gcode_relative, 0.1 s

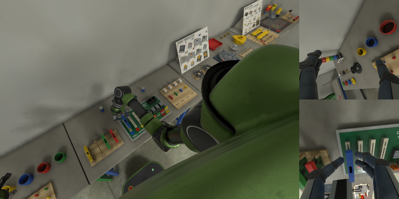R 504 -122 100, -11 -5 -99, 1 -100 5, 25, tips 0 -21 145, 12 22 147, -12 22 147. L 473 511 248, 63 47 -62, -50 -37 -78, 126, tips 0 75 145, 12 -74 147, -12 -74 147. Base. Head -37 57. Camera 89 -41 927, 43 -33 -84, -60 -80 0

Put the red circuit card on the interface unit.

T1 G91 G1 X-6.8 Y11.4 Z7.5 A0.0 B0.0 C0.0 S27.7
